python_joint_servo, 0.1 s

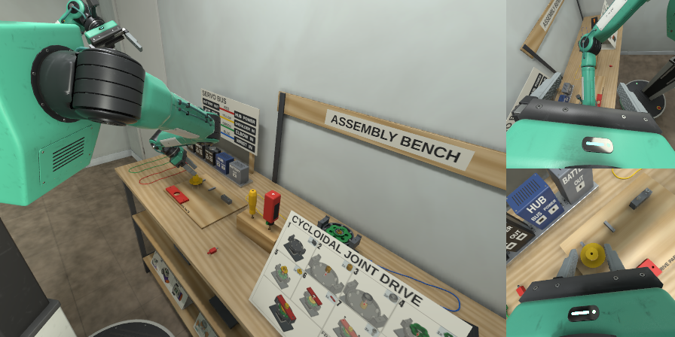R joints 60 11 -96 63 -141 95 135, 653 -156 92, 20 -61 -77, -95 -31 0, 52. L joints 68 24 -39 101 -70 88 -60, 525 7 602, -25 -79 -57, -77 51 -37, 110. Torso joints 893. Base. Camera -357 -576 721, 86 12 -50, 16 -99 4
right.servo_j([1.055, 0.191, -1.684, 1.098, -2.469, 1.651, 2.358])
right.gripper.move(0.052)
left.servo_j([1.184, 0.424, -0.686, 1.766, -1.227, 1.535, -1.040])
left.gripper.move(0.110)
torso.move(0.893)
base.move(0.000, 0.000, 0.000)

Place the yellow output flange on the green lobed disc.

right.servo_j([1.053, 0.189, -1.685, 1.091, -2.470, 1.646, 2.356])
